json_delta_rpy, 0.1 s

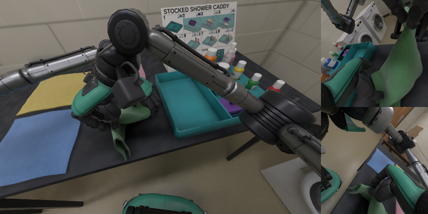R 316 162 136, 0 0 -100, -35 94 0, 1, tips 16 30 124, 21 46 124, 8 46 125, -13 47 122, -27 49 110. L 463 111 35, -1 -1 -100, 37 93 -1, 72, tips 15 -3 124, 21 -90 125, 4 -90 125, -13 -90 122, -27 -91 108. Base. Head 6 37. Camera 181 9 387, 64 8 -77, 10 -100 -2

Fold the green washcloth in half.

{"right": {"grip": 0.00}}
